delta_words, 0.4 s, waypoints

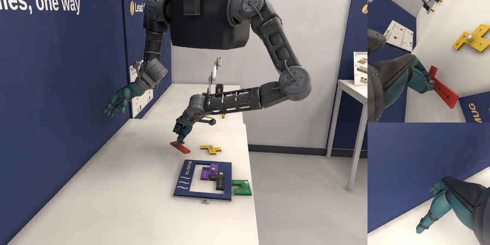R -268 352 1101, -40 67 -63, -69 24 69, 96, tips 15 -12 123, 21 106 124, 4 106 125, -13 107 122. L -24 516 1183, -40 92 -4, 11 0 -99, 2, tips 15 -35 125, 16 -59 126, 7 -45 64, -10 -42 57. Base. Camera 589, 0 34 94, 100 1 0

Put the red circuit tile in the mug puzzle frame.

R right 0 tipaway 0 L right 51 near 86 cw 26 tipright 1 close 2t500493498i501508498m500500500r500500500 B500500500
